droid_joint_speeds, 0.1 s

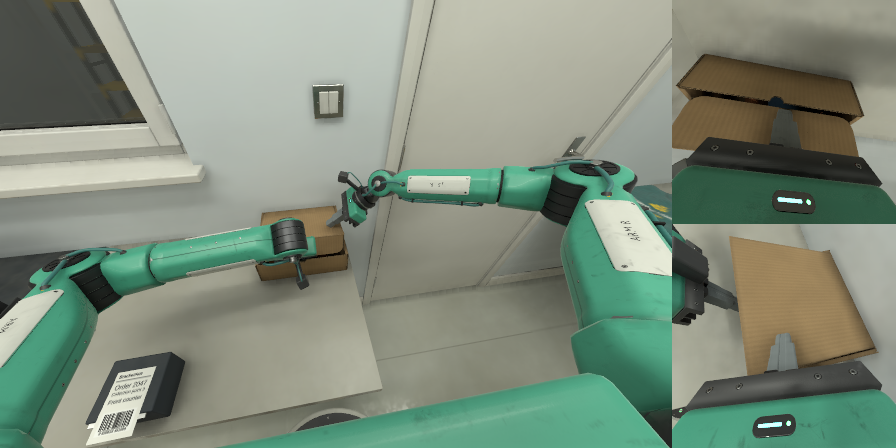R joints 92 40 -106 94 -61 37 -51, 651 -74 165, 14 68 -72, 99 -9 10, 0. L joints 71 25 -86 112 -137 90 85, 577 38 115, 49 1 -87, -1 100 1, 0. Torso joints 630. Base. Camera 138 -13 646, 72 -11 -69, -15 -99 0

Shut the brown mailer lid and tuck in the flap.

[-0.03, 0.00, -0.01, 0.01, -0.02, -0.03, 0.00, 0.97, -0.03, 0.00, -0.02, -0.01, -0.04, -0.02, 0.01, 0.98, 0.000, 0.000, 0.000, 0.00]
